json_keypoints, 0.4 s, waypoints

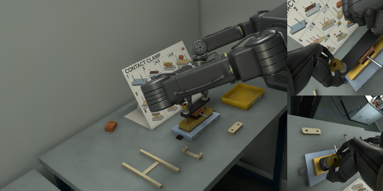R 463 -73 128, 9 -10 -99, -63 77 -14, 16, tips 14 20 91, 14 59 92, 5 37 53, -9 35 47, -18 35 43. L 463 69 128, -13 3 -99, -97 18 14, 16, tips 14 -20 90, 14 -59 92, 5 -38 53, -8 -35 47, -18 -35 43. Base. Camera -259 972 832, 64 -60 -48, -72 -68 -11
{"right": {"points": [452.9, -60.2, 246.8, 474.7, -86.5, 130.4, 452.2, -59.1, 125.5], "thumb": [14.0, 19.6, 90.5], "index": [14.4, 58.5, 92.4], "middle": [5.2, 37.4, 53.2], "ring": [-8.8, 35.2, 47.3], "little": [-18.3, 35.1, 42.5]}, "left": {"points": [478.6, 65.5, 247.0, 445.1, 72.1, 130.6, 480.0, 65.7, 125.7], "thumb": [13.8, -19.9, 90.1], "index": [14.2, -58.8, 92.0], "middle": [5.4, -37.7, 52.5], "ring": [-8.3, -35.4, 47.4], "little": [-18.0, -34.5, 43.1]}, "base": [0.0, 0.0, 0.000]}

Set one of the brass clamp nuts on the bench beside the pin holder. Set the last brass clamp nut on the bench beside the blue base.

{"right": {"points": [443.0, -63.5, 272.0, 457.9, -84.3, 154.3, 446.0, -67.6, 151.7], "thumb": [14.5, 26.9, 87.4], "index": [16.1, 47.3, 87.5], "middle": [5.2, 36.9, 53.8], "ring": [-8.5, 34.9, 47.7], "little": [-17.8, 34.7, 42.7]}, "left": {"points": [483.9, 74.8, 271.5, 457.8, 81.1, 154.0, 478.1, 76.4, 151.1], "thumb": [14.6, -27.5, 88.2], "index": [16.1, -47.6, 87.3], "middle": [5.4, -37.3, 53.2], "ring": [-8.3, -35.5, 47.2], "little": [-17.4, -33.8, 43.6]}, "base": [0.2, 0.1, 0.000]}
